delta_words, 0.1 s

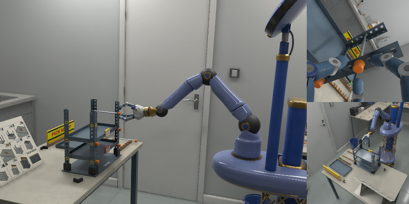R -174 460 1887, -94 18 31, 19 -49 85, 42, tips 0 -28 147, 27 15 147, -24 14 147. Base. Camera 738, 1 20 98, 100 -3 0

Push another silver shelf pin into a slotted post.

R right 17 near 6 close 2t500500500i497499499m499500500 B500500500
